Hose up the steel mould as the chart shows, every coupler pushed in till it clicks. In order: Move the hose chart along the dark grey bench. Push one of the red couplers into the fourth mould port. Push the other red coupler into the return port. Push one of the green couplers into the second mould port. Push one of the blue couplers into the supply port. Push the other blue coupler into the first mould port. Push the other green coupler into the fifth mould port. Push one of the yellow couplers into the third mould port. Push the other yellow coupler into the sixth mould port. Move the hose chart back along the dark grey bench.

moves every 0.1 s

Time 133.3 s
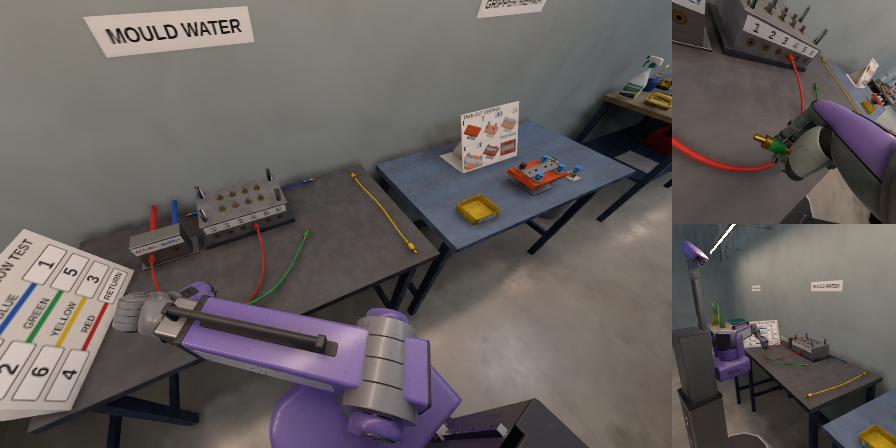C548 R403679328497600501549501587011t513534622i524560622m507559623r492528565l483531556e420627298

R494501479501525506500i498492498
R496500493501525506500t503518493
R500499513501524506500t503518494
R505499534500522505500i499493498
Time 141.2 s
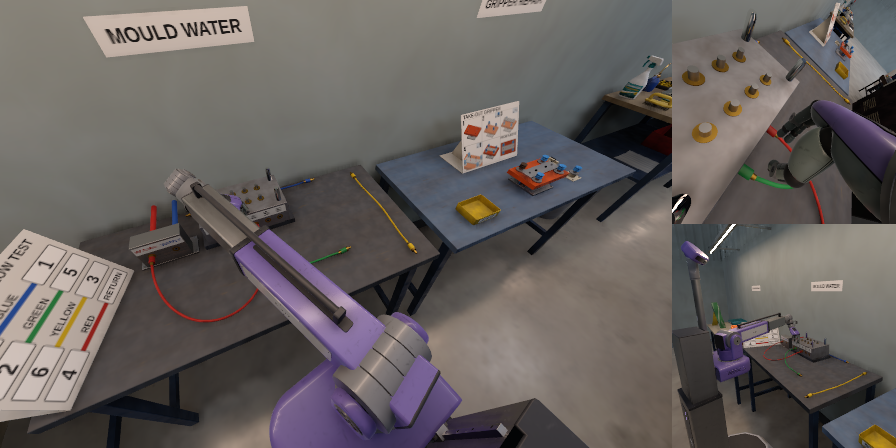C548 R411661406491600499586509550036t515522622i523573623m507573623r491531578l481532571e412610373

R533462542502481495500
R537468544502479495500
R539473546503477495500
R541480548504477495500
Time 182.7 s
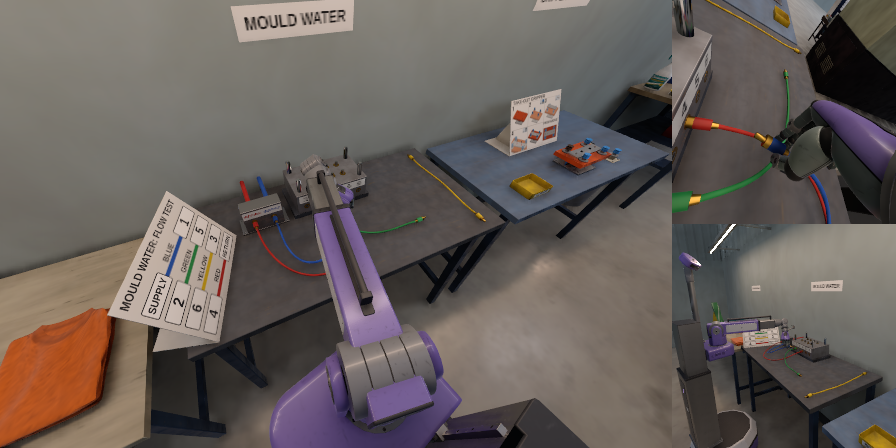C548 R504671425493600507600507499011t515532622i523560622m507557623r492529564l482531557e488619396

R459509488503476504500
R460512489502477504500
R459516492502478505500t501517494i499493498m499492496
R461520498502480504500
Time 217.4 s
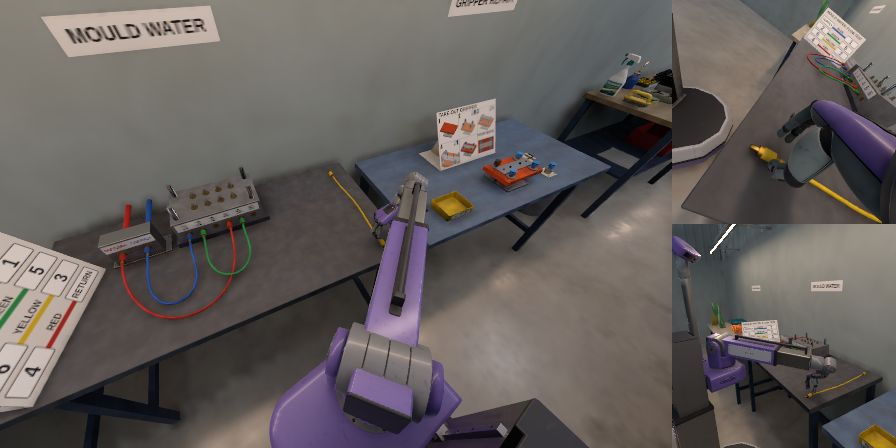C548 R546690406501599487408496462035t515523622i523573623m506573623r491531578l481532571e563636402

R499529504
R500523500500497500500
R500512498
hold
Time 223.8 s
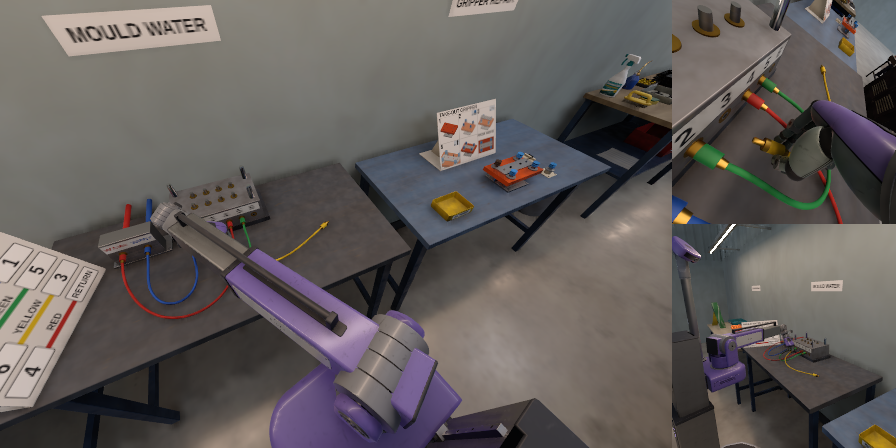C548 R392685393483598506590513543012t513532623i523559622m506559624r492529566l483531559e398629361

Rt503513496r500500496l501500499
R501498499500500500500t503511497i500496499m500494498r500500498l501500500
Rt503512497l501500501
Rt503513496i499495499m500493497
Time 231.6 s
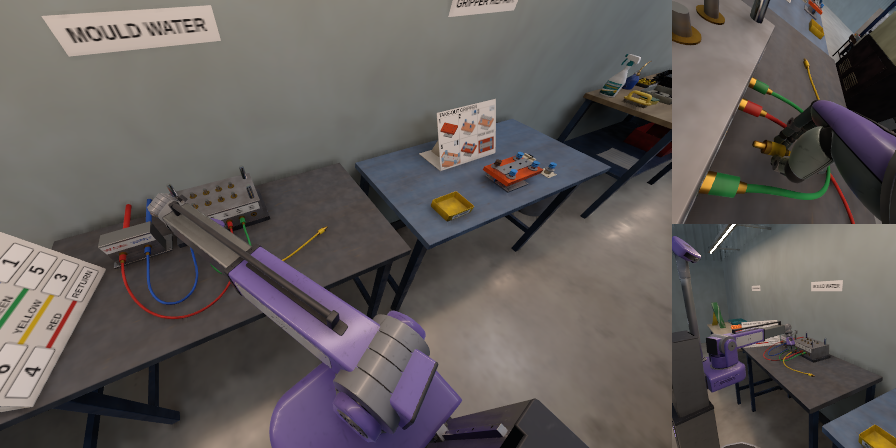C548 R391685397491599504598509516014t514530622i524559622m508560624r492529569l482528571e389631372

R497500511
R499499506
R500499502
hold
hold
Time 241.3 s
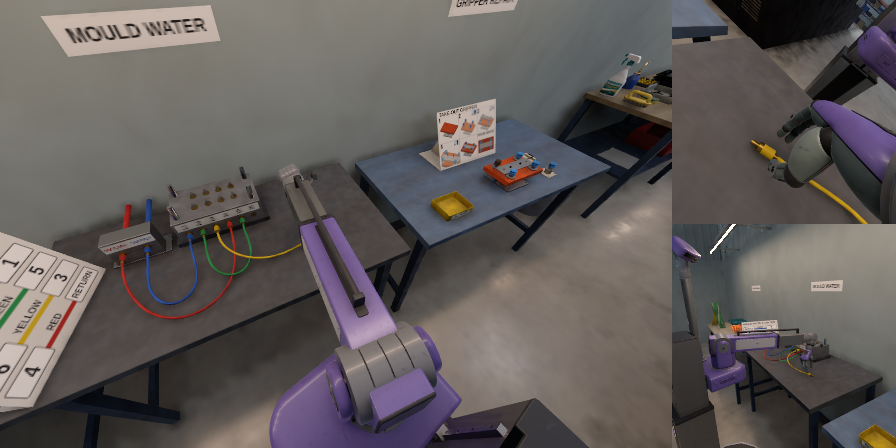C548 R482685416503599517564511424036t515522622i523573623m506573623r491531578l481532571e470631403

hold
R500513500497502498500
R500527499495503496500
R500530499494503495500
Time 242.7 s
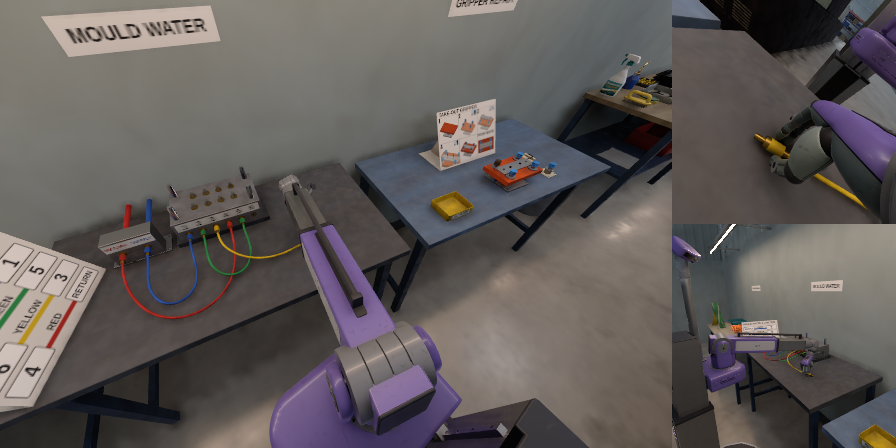C548 R482697415510599509562501422022t515530622i524567623m507567623r491531578l481532571e467643408

Rt500504500i500491499m500495500
Rt500500499i501500500m499500500
Rt502512495i499496499m499495497r500499498l501500498
Rt503524489i498491497m499489495r500499496l502499496
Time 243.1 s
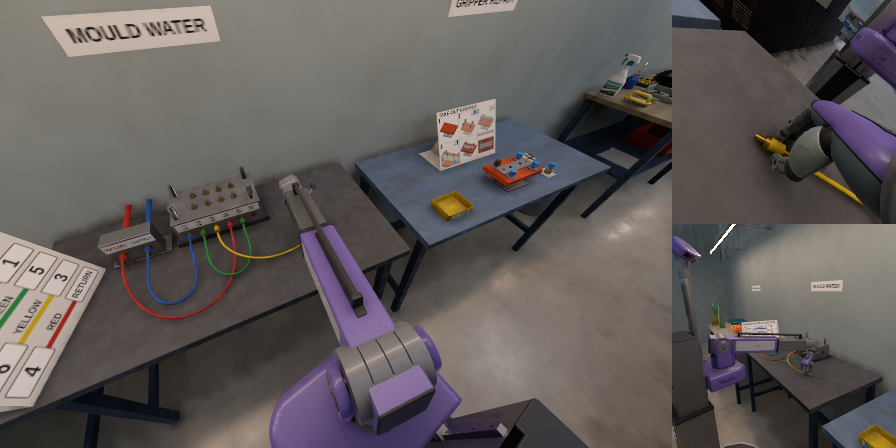C548 R482697415510599509562501422016t515533622i524563623m506563623r491531578l481532570e467643408

Rt504530485i497485495m499485493r500499496
Rt504526487i497483495r500499496l502500496
R500501501t504526487i498484495r500499496l502500496
Rm499486494r500499496l502500496
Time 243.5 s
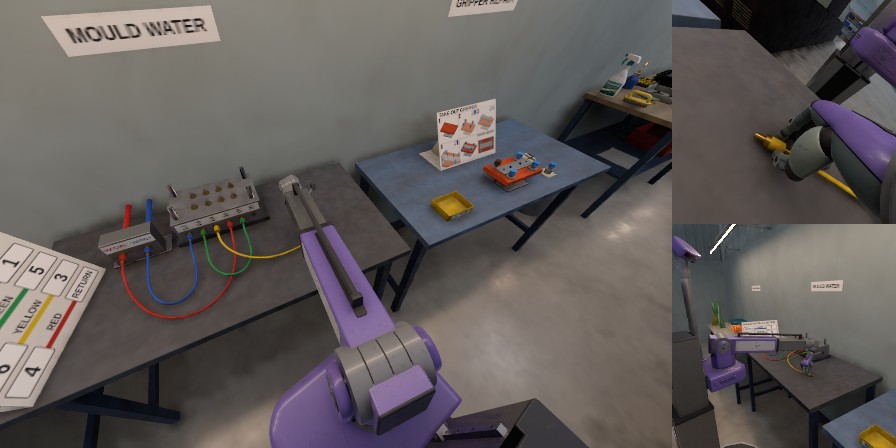C548 R482697415510599509562501422011t515536621i524563623m506561622r492530573l483531565e467643408

Rt504527486r500499496l501499496
Rr500499496l501499496
hold
Rt504527487r500499496l500500497
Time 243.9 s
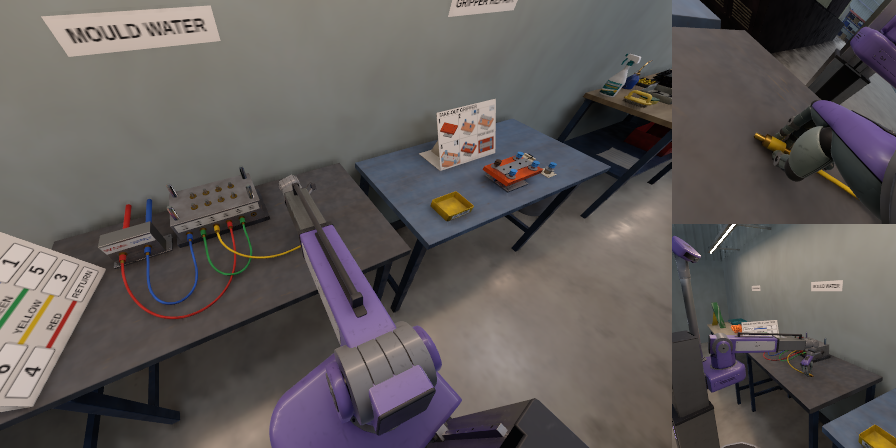C548 R482697415510599509562501422011t515536621i525563623m506561622r492529568l483530559e467643408

hold
Ri497484495r500500496
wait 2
R500490500503499502500r500500497l501501499
R500479500506498503500
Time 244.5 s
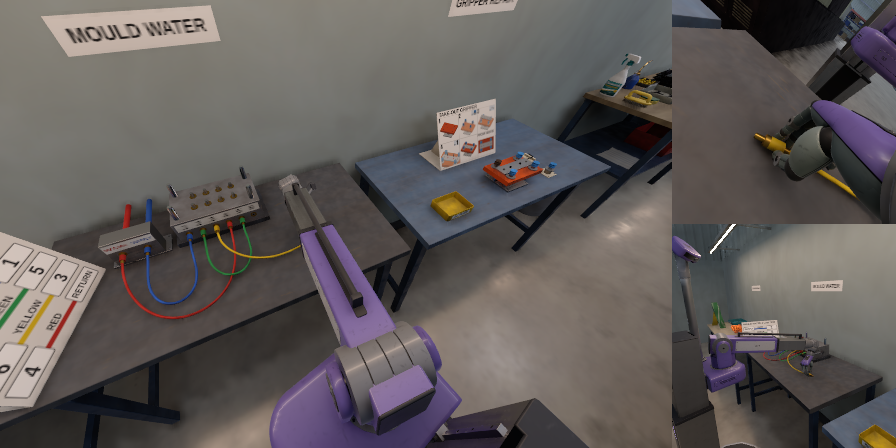C548 R482697415510599509562501422011t515536621i525563623m506561622r492528566l483530557e467642407

R498471498508496504500t503524489i497485497m499487495
R495470497509493504500t502519492i497488497m500490496
R486476494506487502500
R475483492502482500500t503521492i498487497m500489496
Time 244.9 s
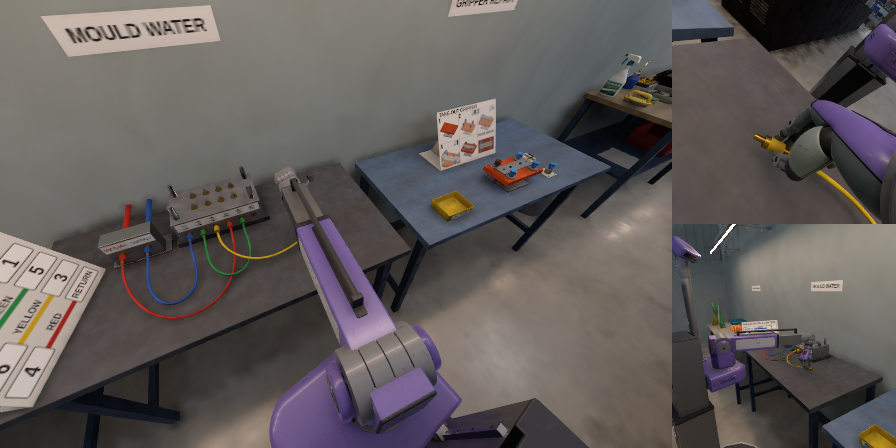C548 R479685415502598521570514430012t515535621i524562623m506561622r492528564l483531556e466630398

R468490491499479498500t503521492i498488497
R465493492498478498500
R463496492497477498500t503523490i498488496m499489495
R462497492497477498500t503525489i498487496m499488495
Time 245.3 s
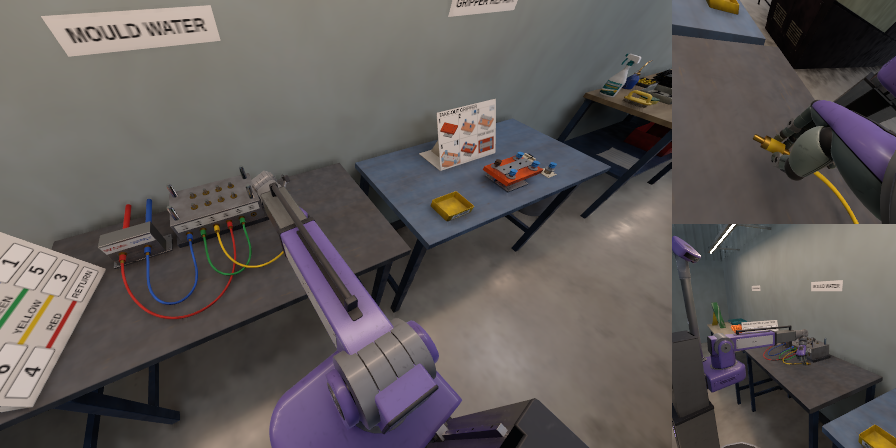C548 R465682411499598519589510455011t515534622i524562623m506560623r492528564l483531556e452628390

R463497491497477499500t502519493i499490498m499491497
R464496491497477500500m500491496
R465496492499476501500t503519492i498489497
R465497492500476502500t503519493
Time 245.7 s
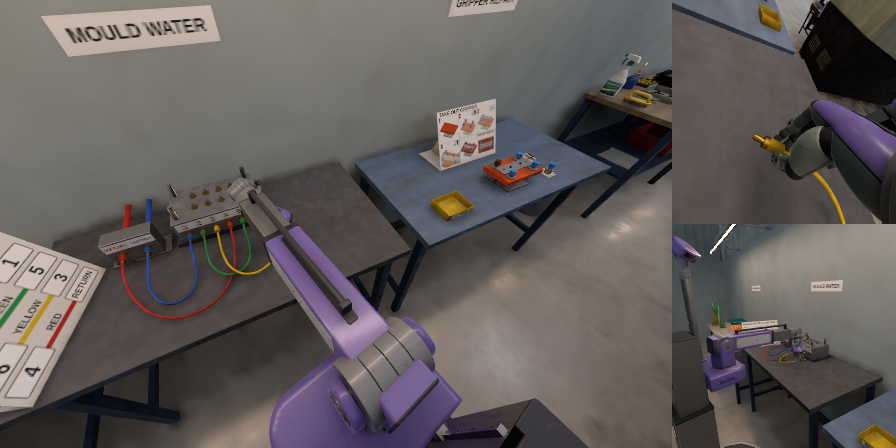C548 R449681408495599514599507487012t515534622i525561623m507560623r492528564l483531556e439627381

R465497491500476503500
R465497490500477503500t502517494i498491498m499492497
R467497491500477503500t502520492i498489497m499490496
R468497494499477503500t502518493i498490498m499491497
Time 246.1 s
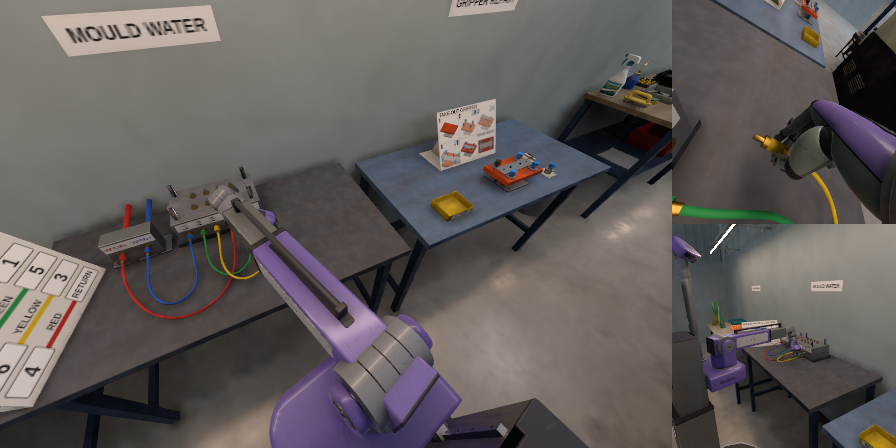C548 R434680404487599510597510521012t515534622i524562623m506560623r492528564l483531556e432626371

R473502503499480502500t502519492i498489497m499490496
R480509513500485502500t503521491i498489497
R490512518500492502500i498488497m499489495
R498511518500497501500
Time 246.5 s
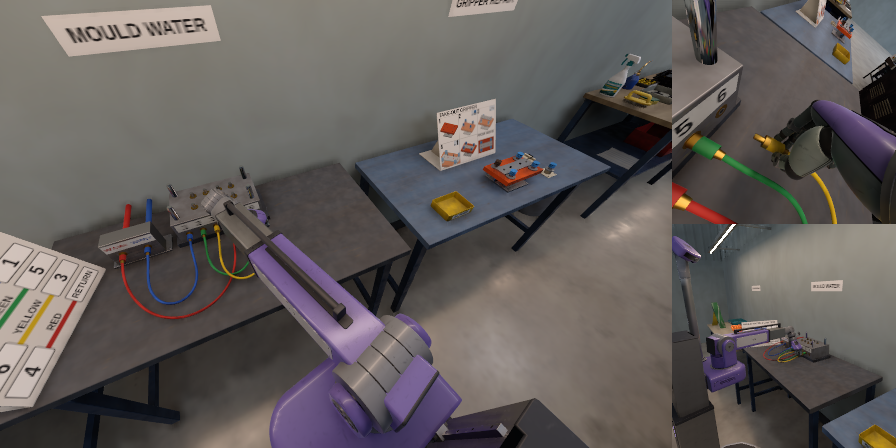C548 R425683407483598506590513542011t515535622i524562623m506560623r492528564l483531556e427628372

R501506512
R502501504
Rt503520492i498490497m500490496
hold
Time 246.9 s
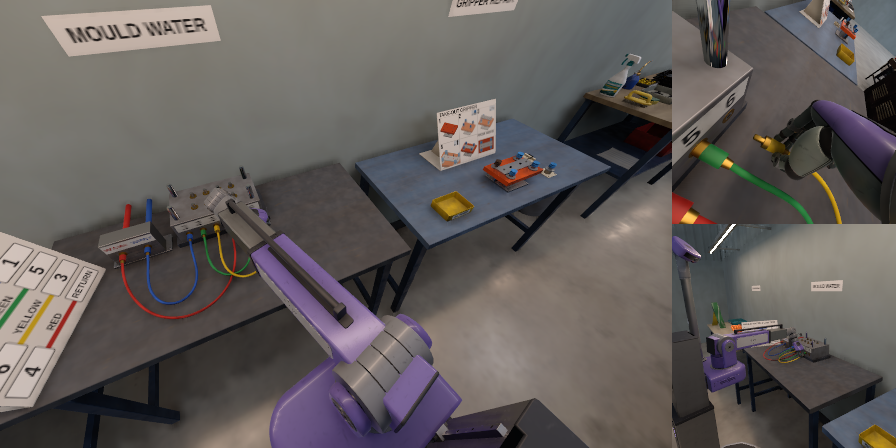C548 R425685410483598506590513542011t515534622i524561623m506560623r492528564l483531556e427630374

hold
Rt502516494i499491498m500492497
Rm500492496l501500505
hold
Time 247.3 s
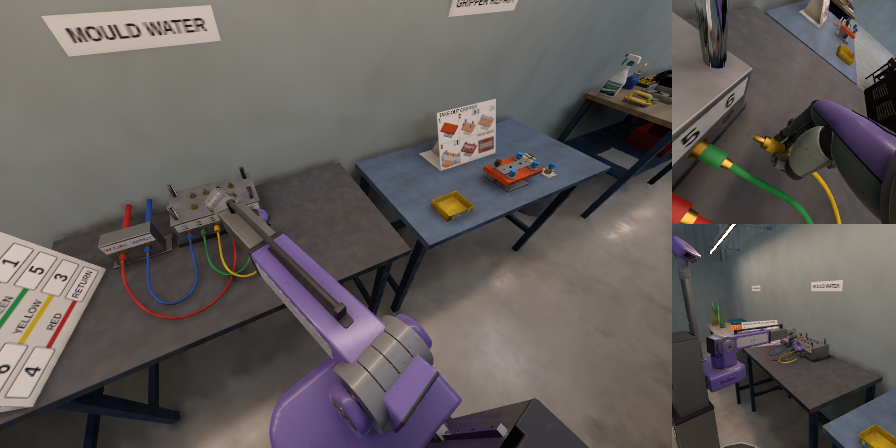C548 R425685410483598506590513542012t514534622i524561623m506560623r492528564l483531557e427630374

Rt502517494
Ri498492498l501499504
hold
Rl501499504
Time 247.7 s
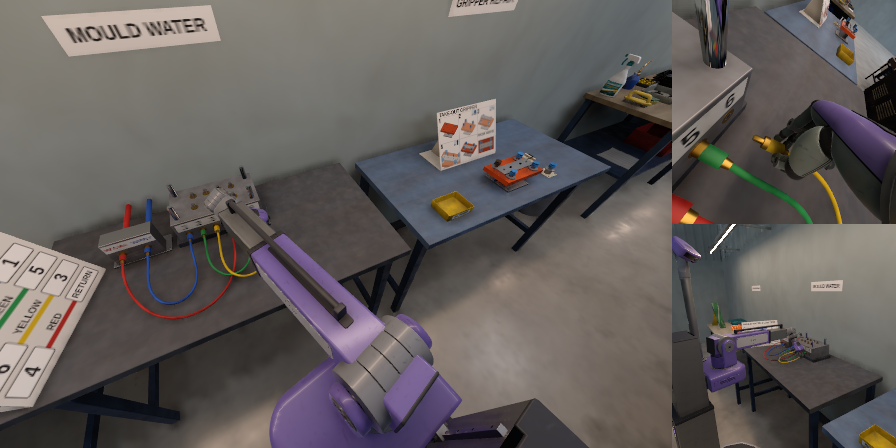C548 R425685410483598506590513542012t514534622i524561623m507560623r492528566l483530560e427630374

hold
hold
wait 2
R498498507499503500500
R495497515499506500500
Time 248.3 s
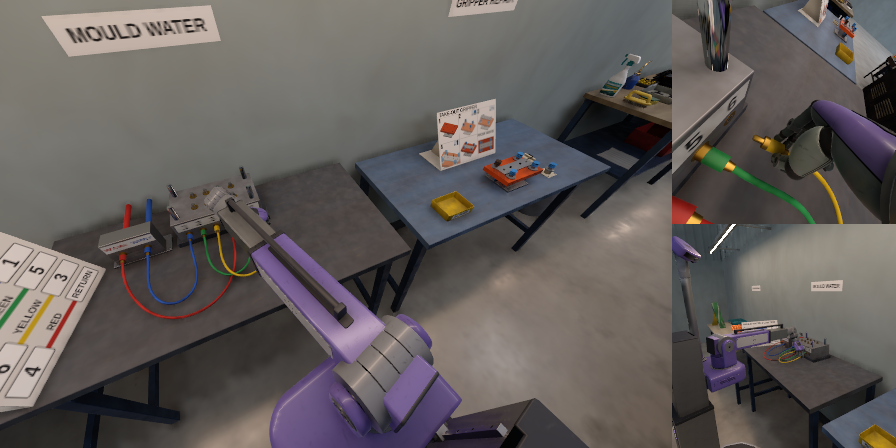C548 R424685412483598506591513540012t514534622i524561623m507560623r493528566l483530561e427630376

R493497520498508500500
R493497518499507499500
R495497515
R496498512500501500500
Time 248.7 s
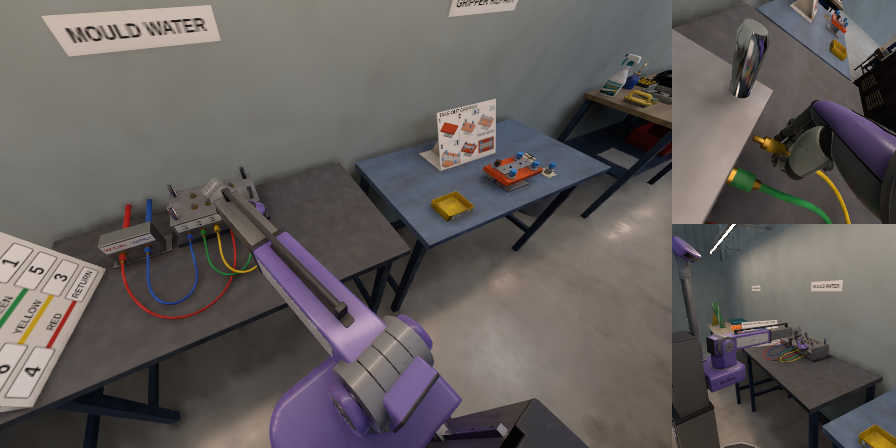C548 R421684420485599506594512532012t514534622i524561623m507560623r493528566l483529561e421629385

R497499509
R498499507
hold
R501498501
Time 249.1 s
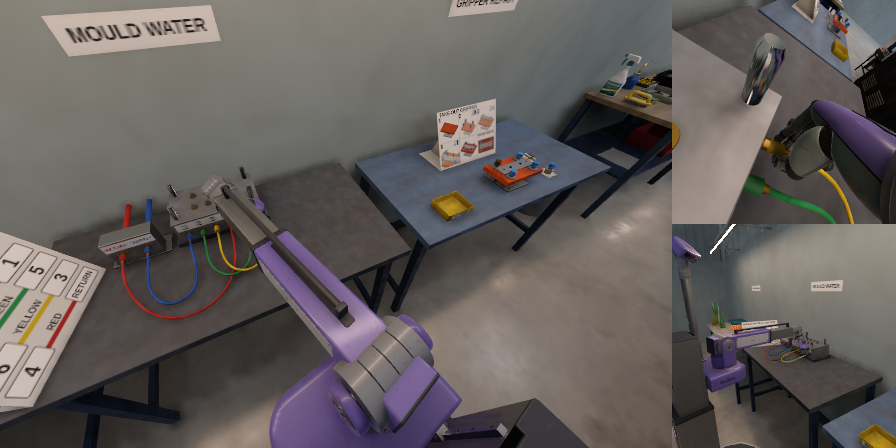C548 R420684422485599506594513532012t513534622i524561622m507560623r493528566l483529561e420629388

hold
hold
Rm498493499l501500504
Rm498488494
Rl501500504
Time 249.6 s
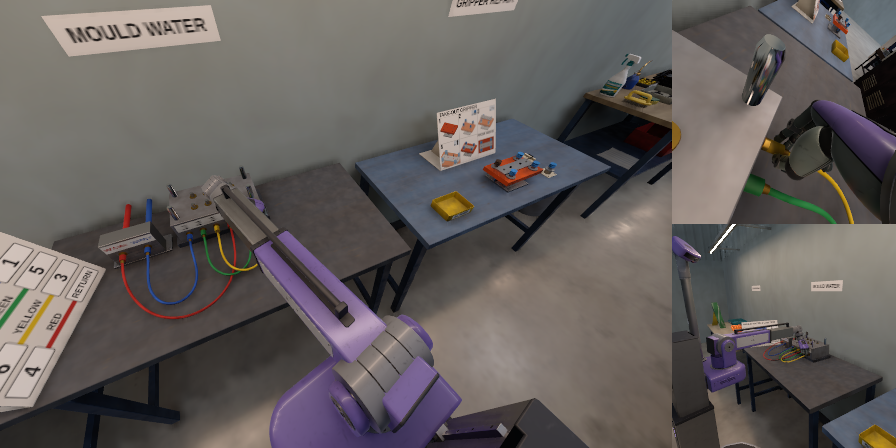C548 R420684422485599506594513532011t513533623i524560622m504559623r493528565l482529563e420629388

Rm500488494l501500504
R501499500l501500504
hold
Rl502500503
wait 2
R499499502500498500500
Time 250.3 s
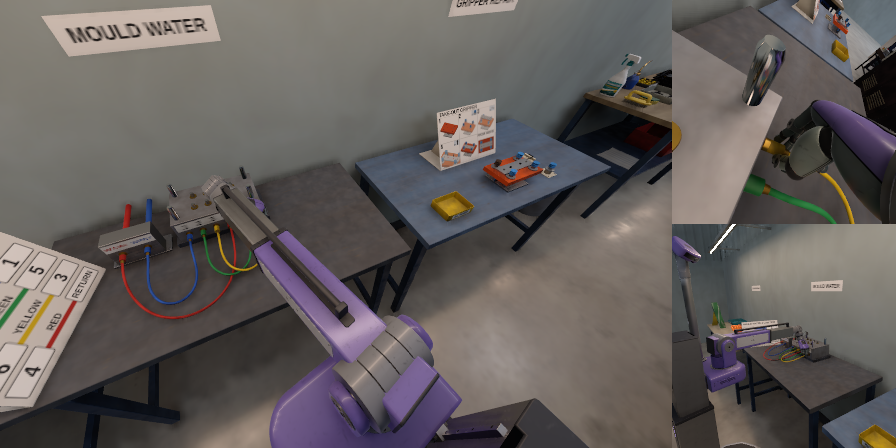C548 R420684422485599506594513532011t513533623i524560622m504559623r492529563l482528569e420629388

R497499504500497500500
R495499507500497500500
R493499510
R493500511500499501500
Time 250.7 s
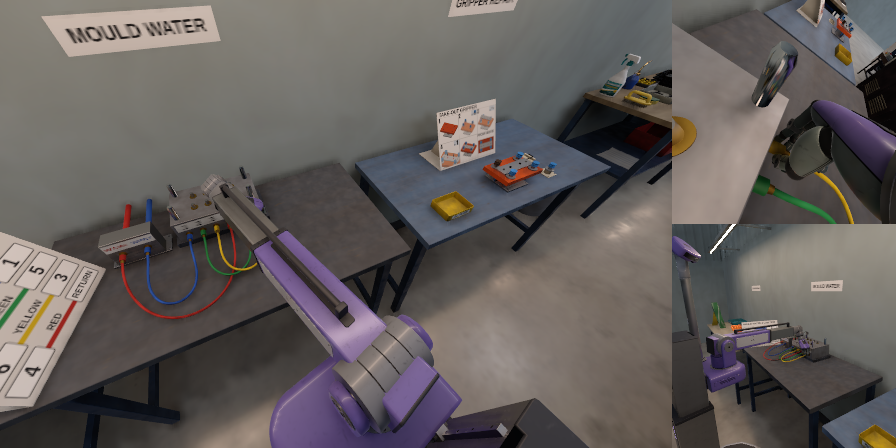C548 R419684424485599505593512535011t513533623i524560622m504559623r492529563l482528569e418629390

R494500511l501500503
R495500509
hold
hold
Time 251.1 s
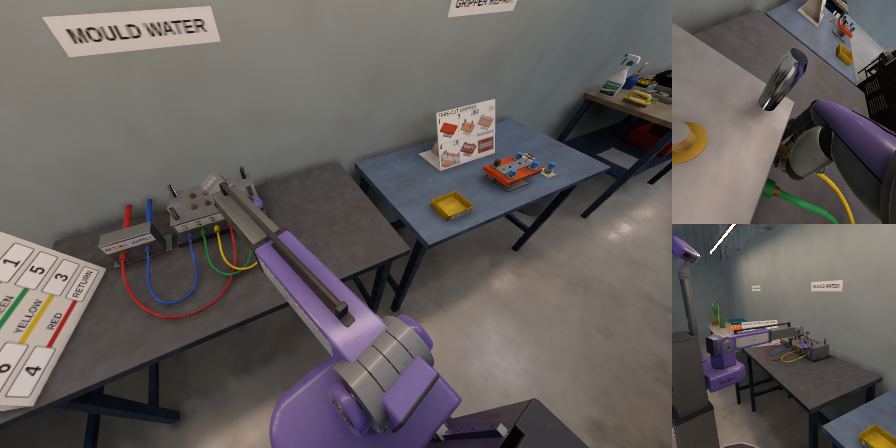C548 R417684426485599505593513535011t512534622i524561623m503560623r492528563l482528572e417629393

R499499500
R502499495
R502499495
hold
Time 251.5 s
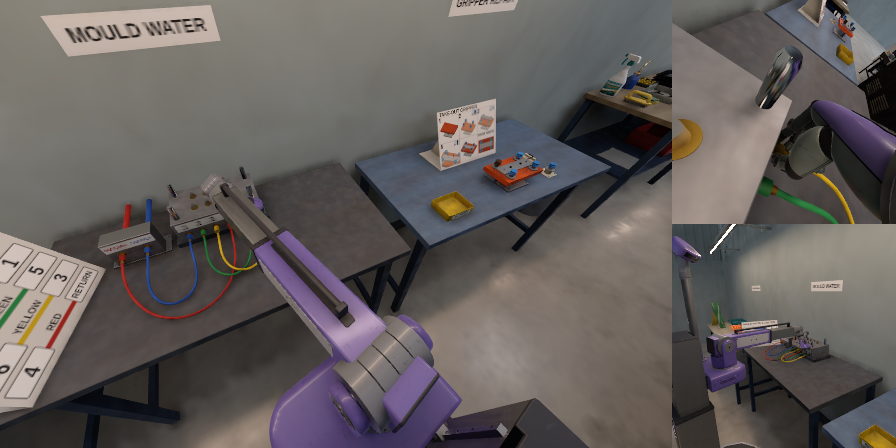C548 R418684424484599505593513536011t514534623i524561623m504559623r492528563l483528572e419629390

hold
R500499498t501499499i500502500m502504500r499503514l500503499
R500499499t501495499i499506500m502509500
R500499500t501490499i500513501m503514500r499502512l500503499
Rt501487499i499513499m502515499l501502500
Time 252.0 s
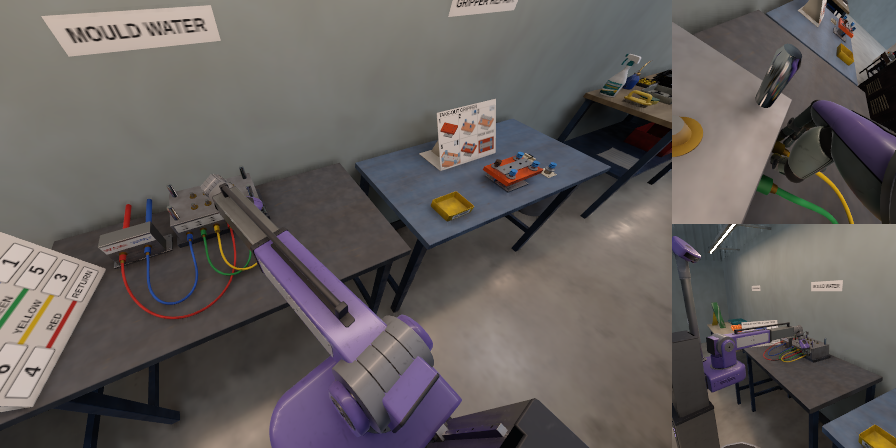C548 R418684424484599505592513536023t515529622i524567623m506567623r491531576l481531571e418629390

Rt500492500i500508499m500507500r500500502
R502497498t500497500i500501499m499501500l501501500
R505487493i500498500
R508476486m500498500l501501499
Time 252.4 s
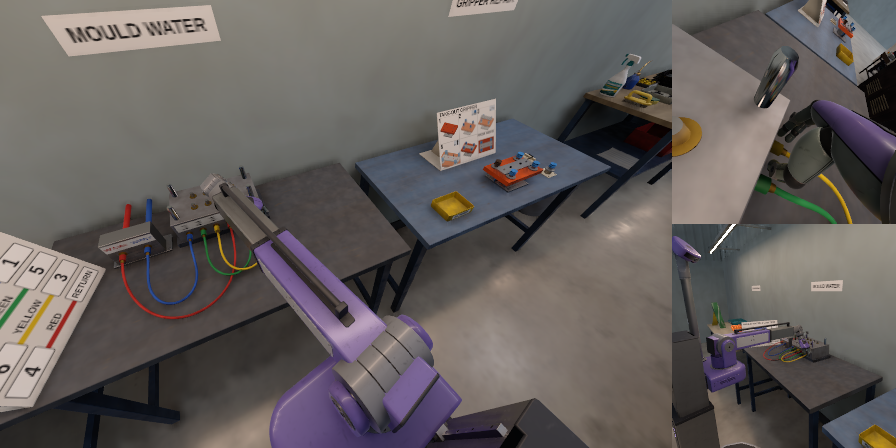C548 R418682423484599505592513536037t515522622i524574623m506574623r492531578l481532571e419627389

R510469478
R512468472
R516472466
R519477463
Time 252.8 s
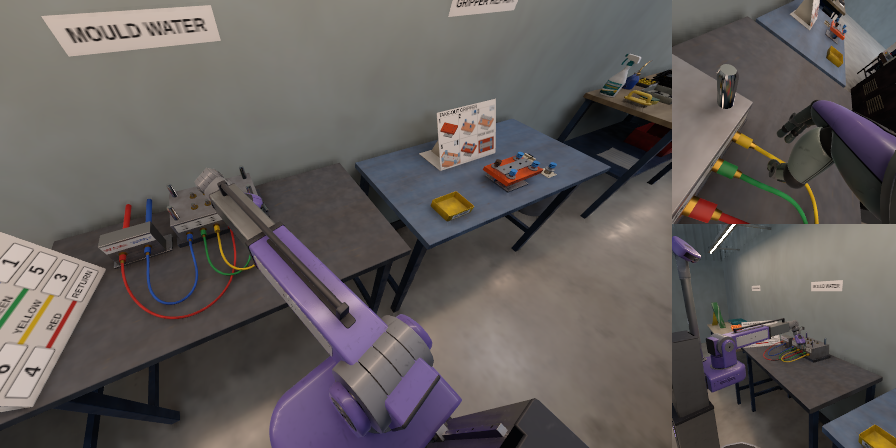C548 R423670412484599505592513536036t515522622i523573623m507573623r492531578l482532570e425617378

R517483468
R512488477
R506494488
R503498496
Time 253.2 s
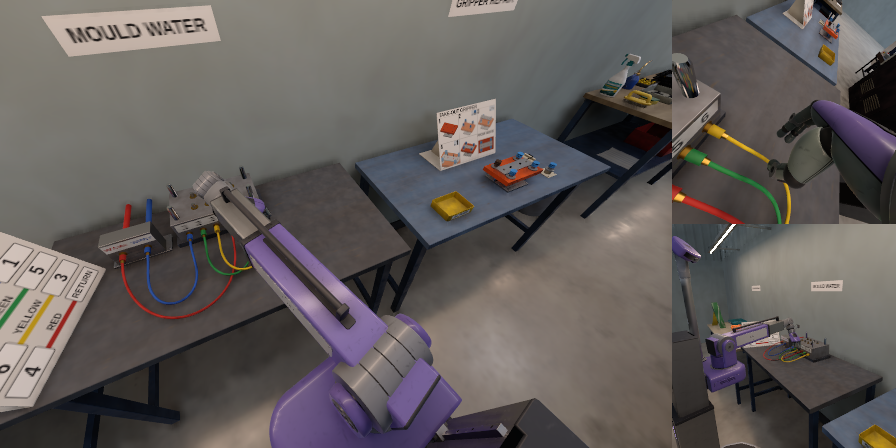C548 R428665402484599506592513536036t515522622i523573623m507573623r492531578l482532570e430612369

hold
hold
hold
B501504500
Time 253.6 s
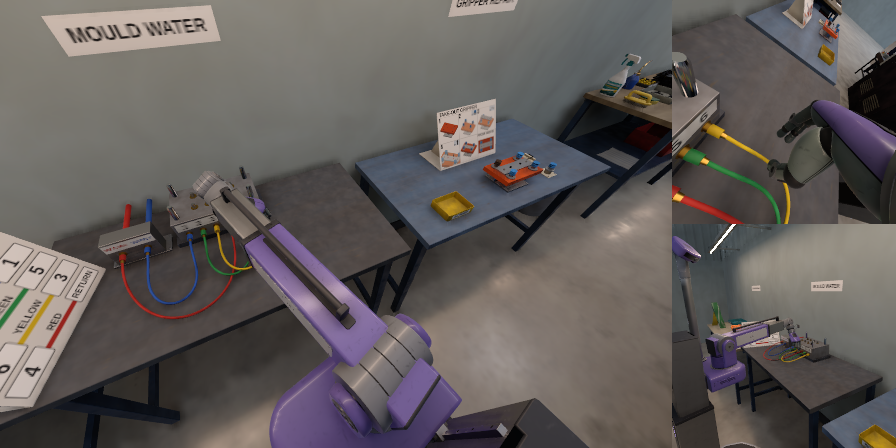C548 R428665402484599505592513536036t515522622i523573623m507573623r492531578l482532570e430612369

B503512500
B506522500
B508530499
B510538499
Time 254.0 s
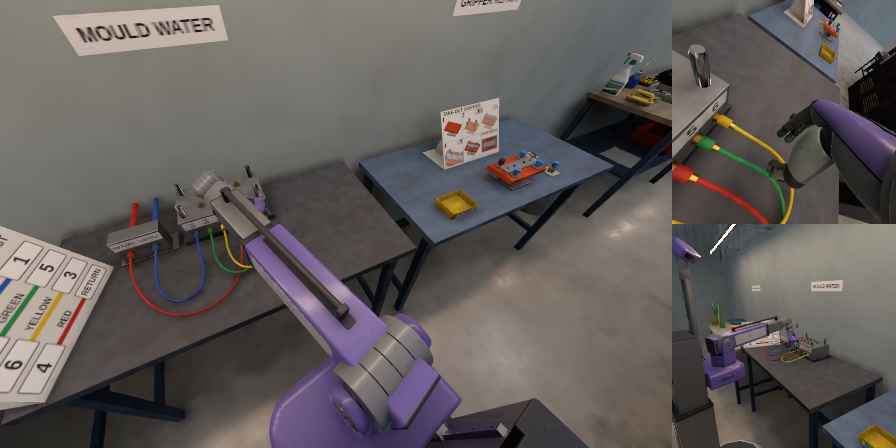C548 R428665402484599505592513536036t515522622i523573623m507573623r492531578l482532570e430612369

R500499499 B512545499
B514552500
B515557500
B517562499
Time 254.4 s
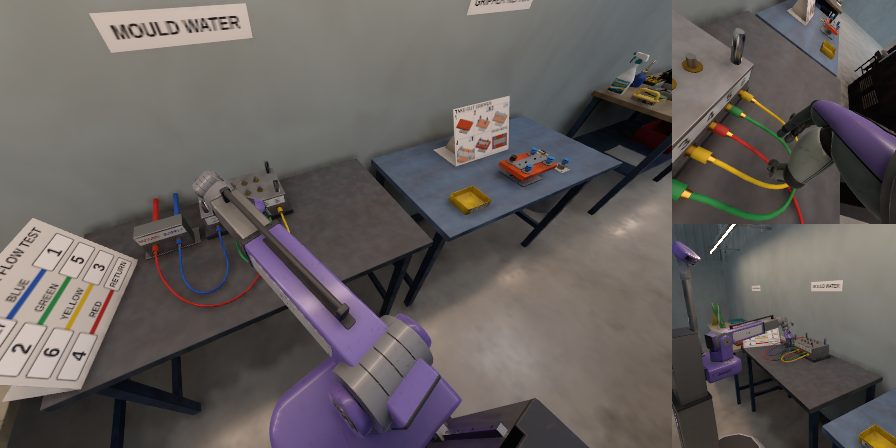C548 R428665402484599505592513536036t515522622i523573623m507573623r492531578l482532570e430612369

B518567499
B518569499
B519571499
B519570499
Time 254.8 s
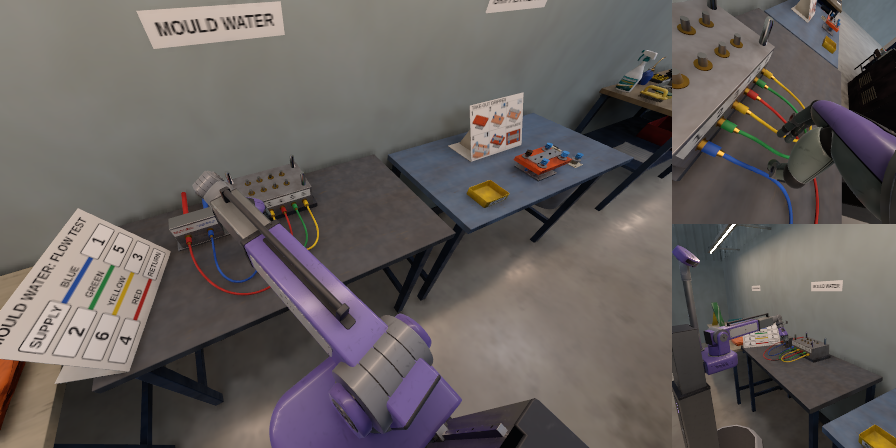C548 R428665402484599505592513536036t515522622i523573623m507573623r492531578l482532570e430612369

B518567499
B517565499
B517562499
B516557500
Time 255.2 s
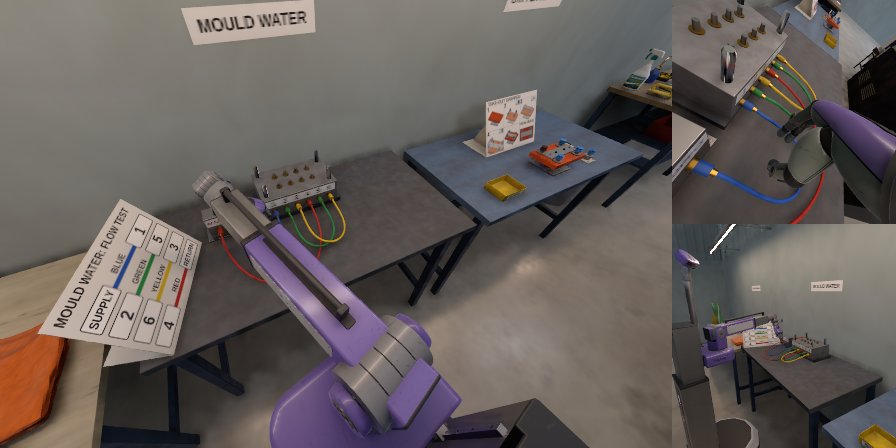C548 R429665402484599505592513536036t515522622i523573623m507573623r492531578l482532570e430612369

B514552500
B511544499
B509536499
B508529500
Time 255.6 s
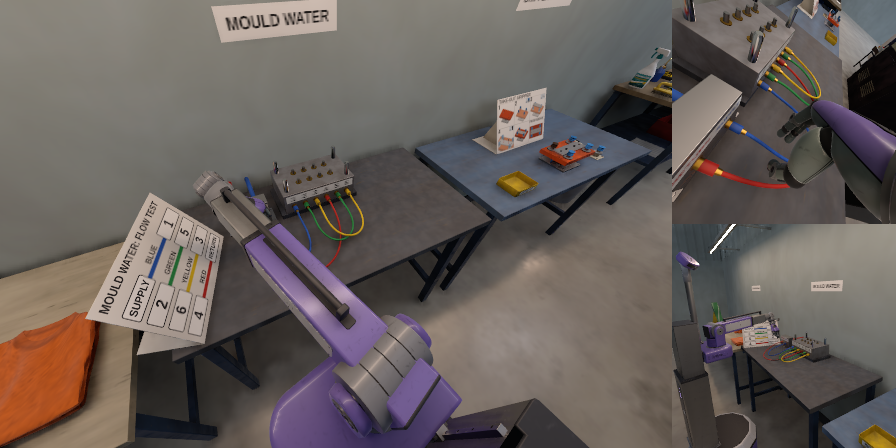C548 R429665402484599505592513536036t515522622i523573623m507573623r492531578l482532570e431612369

B506520500
B503511500
hold
hold
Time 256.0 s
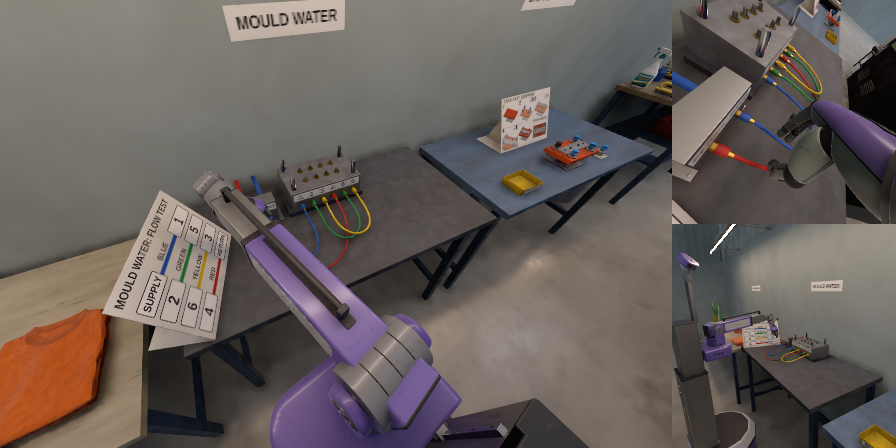C548 R429665402484599505592513536036t515522622i523573623m507573623r492531578l482532570e431612369

hold
hold
R497485496500495501500t500498500i500502500m500503500
R494469493499489501500
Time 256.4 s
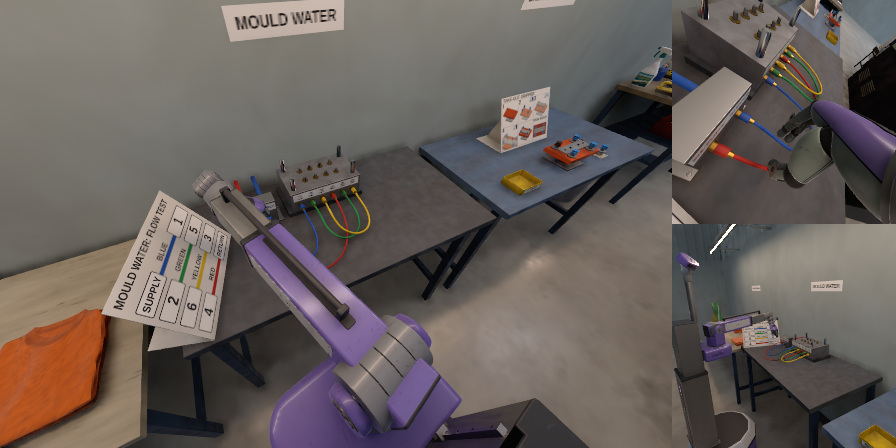C548 R428663402483599505591514538036t515522622i523573623m507573623r492531578l482532570e430611368

R490452488498482502500m500502500
R486440485498477502500
R480433485498474503500
R474433487497472503500
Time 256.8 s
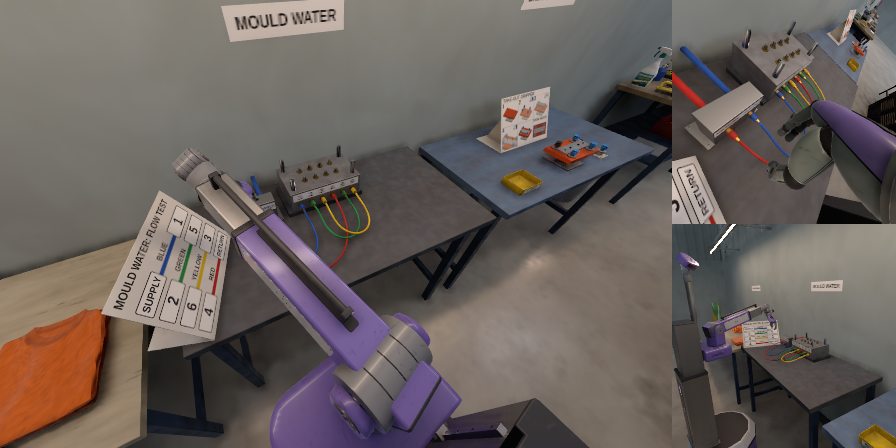C548 R421640396481598496575517563040t515520622i523575623m507575623r492531578l482532570e430591361

R473435488497470502500
R475440488496470502500
R476451487496470502500
R475463487496470502500
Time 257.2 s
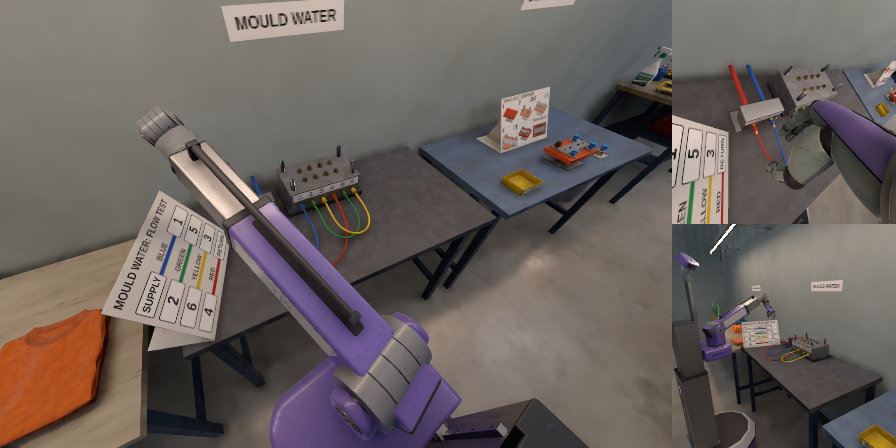C548 R412617391482597485547522586040t515520622i523575623m507575623r492531578l482532570e428569358

R473477485496470501500
R472487484496470501500
R473495484496471501500
R475499485496471500500
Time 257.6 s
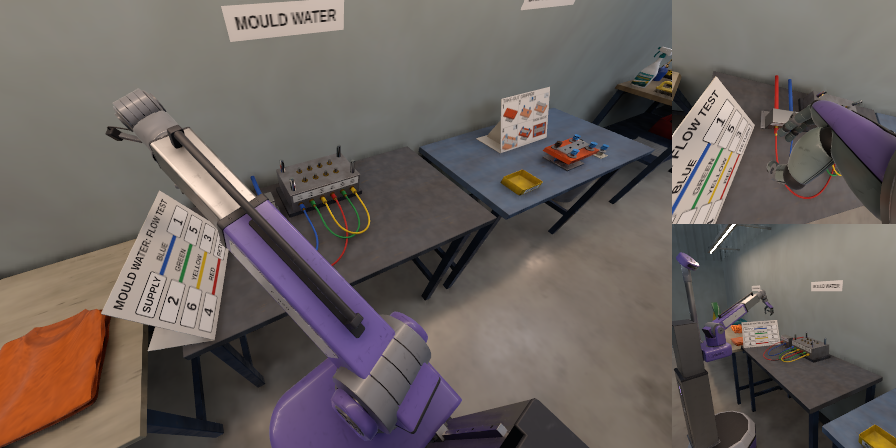C548 R399609384493596473502528596040t515520622i523575623m507575623r492531578l482532570e424563356

R475500485496470500500
R474500484496470499500
R474500483496470499500
R474500484496471498500
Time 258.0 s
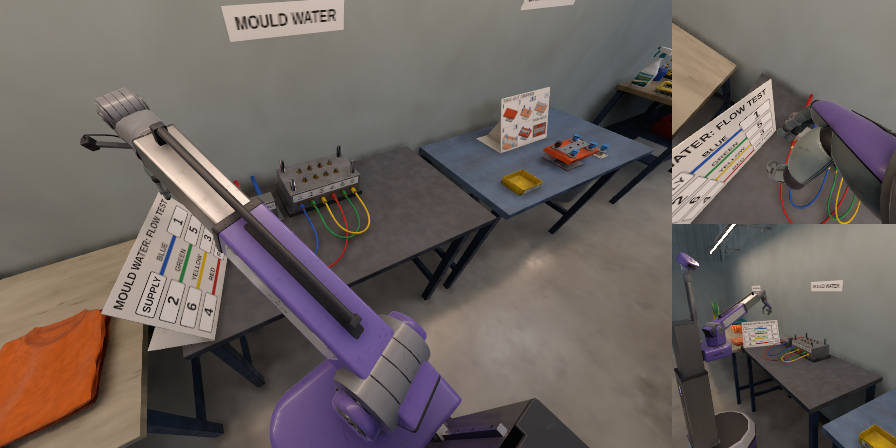C548 R388609377508594467462533586040t515520622i523575623m507575623r492531578l482532570e416562356

R474500484496471498500
R472500484497470498500
R473501483497471498500
R473502482498471497500
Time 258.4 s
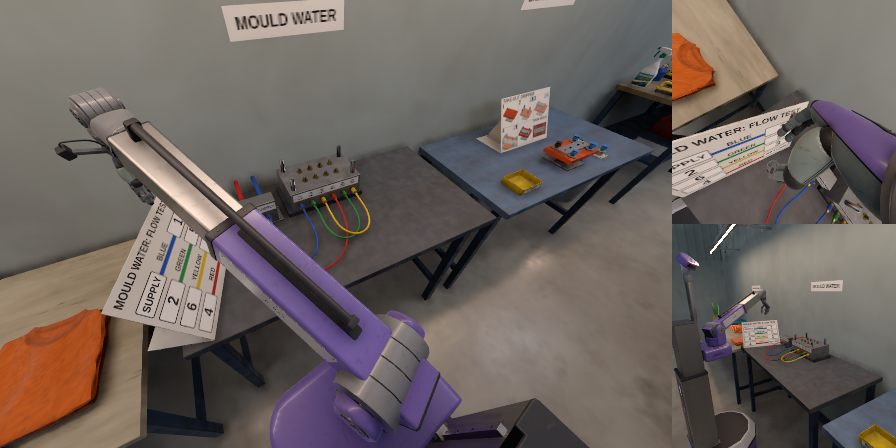C548 R377609370526592471431539561040t515520622i523575623m507575623r492531578l482532570e405561357

R475504482498471497500
R475507482498471497500
R476509483499471497500
R476511483499471497500
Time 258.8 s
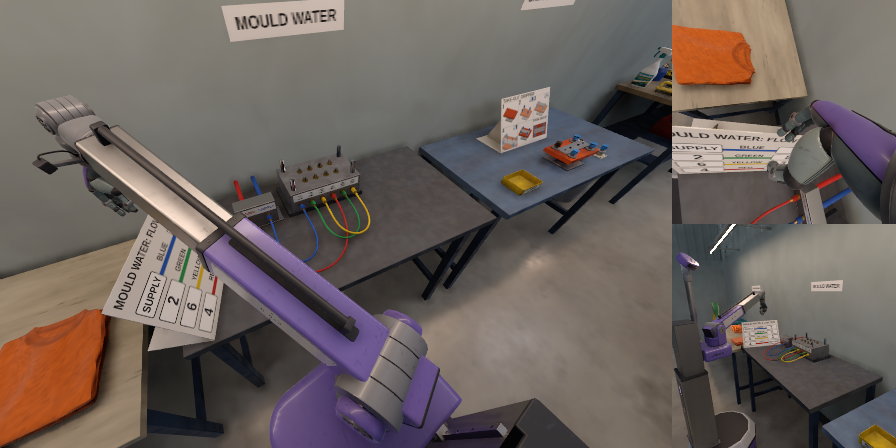C548 R366612363541590483414544527040t515520622i523575623m507575623r492531578l482532570e391563355

R476512483499471497500
R477512483500471497500
R483517483501474497500
R492523486501479498500
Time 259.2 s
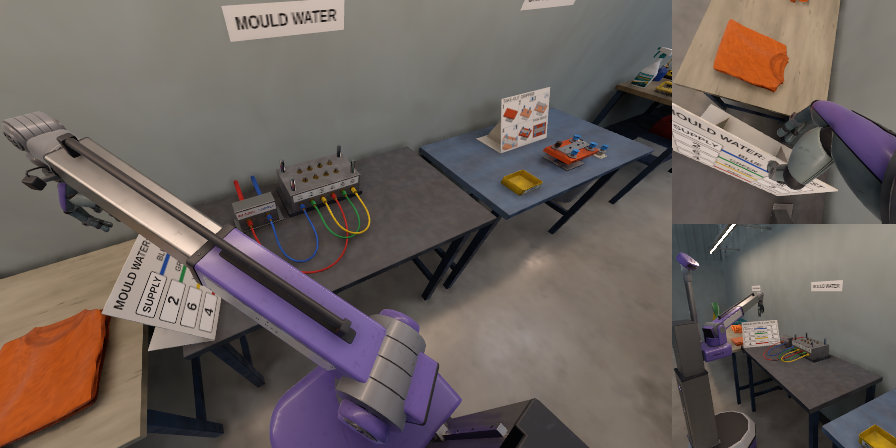C548 R357617357548588500412548494040t515520622i523575623m507575623r492531578l482532570e378568350

R502525492500487499500
R508522498
R507513501
R504503501500500500500
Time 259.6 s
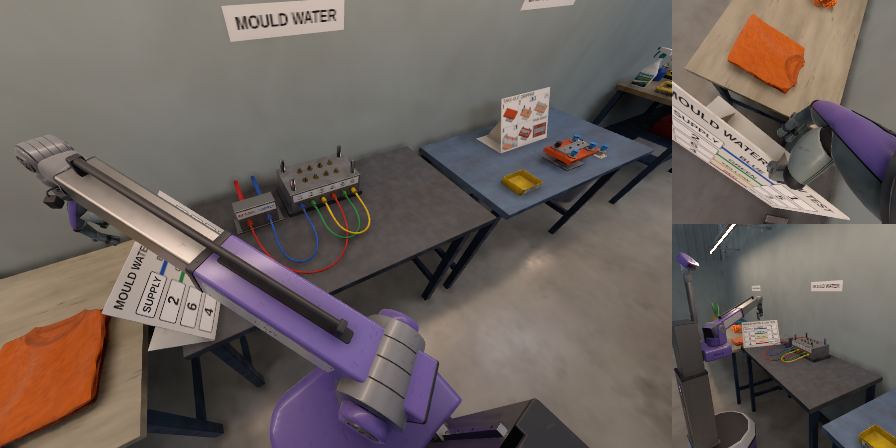C548 R357627354549587508415550481040t515520622i523575623m507575623r492531578l482532570e378576348

R502499500
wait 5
R502498500
hold
hold
hold
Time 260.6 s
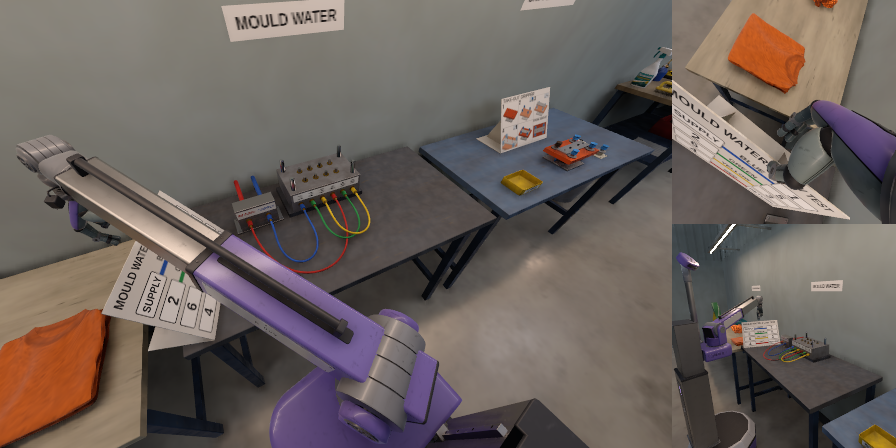C548 R357628354549587508415550481040t515520622i523575623m507575623r492531578l482532570e378576348

R509509500
R515519501
R519526502
R518527502
